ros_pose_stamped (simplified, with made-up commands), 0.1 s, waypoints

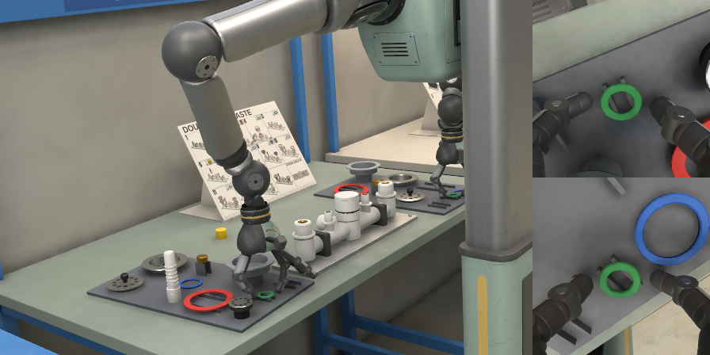R 220 -408 28, 0 0 -100, -63 -78 0, 45, tips 0 -32 145, 23 103 129, 0 30 147, -23 101 131. L 231 378 30, -6 2 -100, 36 93 0, 45, tips 0 32 145, 23 -103 129, 0 -30 147, -23 -103 129. Base. Camera -762 1426 641, 65 -71 -25, -75 -66 -9
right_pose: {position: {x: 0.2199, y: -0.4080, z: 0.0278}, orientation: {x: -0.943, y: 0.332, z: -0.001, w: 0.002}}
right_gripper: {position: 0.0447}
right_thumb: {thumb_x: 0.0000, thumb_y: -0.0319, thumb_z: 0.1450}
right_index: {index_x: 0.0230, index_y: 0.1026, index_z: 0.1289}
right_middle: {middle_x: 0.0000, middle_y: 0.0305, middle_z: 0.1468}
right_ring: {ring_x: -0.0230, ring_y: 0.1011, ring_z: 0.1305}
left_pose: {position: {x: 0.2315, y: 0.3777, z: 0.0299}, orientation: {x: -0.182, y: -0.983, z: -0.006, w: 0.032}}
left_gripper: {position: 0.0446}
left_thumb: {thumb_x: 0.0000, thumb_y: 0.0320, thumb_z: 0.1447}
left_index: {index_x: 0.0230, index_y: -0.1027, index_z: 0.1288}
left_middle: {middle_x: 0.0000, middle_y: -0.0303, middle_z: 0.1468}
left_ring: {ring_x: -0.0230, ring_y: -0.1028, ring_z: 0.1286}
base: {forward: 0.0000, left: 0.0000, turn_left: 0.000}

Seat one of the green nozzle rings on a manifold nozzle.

right_pose: {position: {x: 0.2213, y: -0.4085, z: 0.0276}, orientation: {x: -0.941, y: 0.339, z: 0.000, w: 0.000}}
right_gripper: {position: 0.0361}
right_thumb: {thumb_x: 0.0000, thumb_y: -0.0275, thumb_z: 0.1450}
right_index: {index_x: 0.0230, index_y: 0.1024, index_z: 0.1292}
right_middle: {middle_x: 0.0000, middle_y: 0.0260, middle_z: 0.1468}
right_ring: {ring_x: -0.0230, ring_y: 0.1022, ring_z: 0.1294}
left_pose: {position: {x: 0.2308, y: 0.3767, z: 0.0273}, orientation: {x: -0.182, y: -0.983, z: -0.006, w: 0.032}}
left_gripper: {position: 0.0324}
left_thumb: {thumb_x: 0.0000, thumb_y: 0.0255, thumb_z: 0.1447}
left_middle: {middle_x: 0.0000, middle_y: -0.0232, middle_z: 0.1468}
left_ring: {ring_x: -0.0230, ring_y: -0.1029, ring_z: 0.1285}
base: {forward: -0.0006, left: 0.0000, turn_left: 0.000}
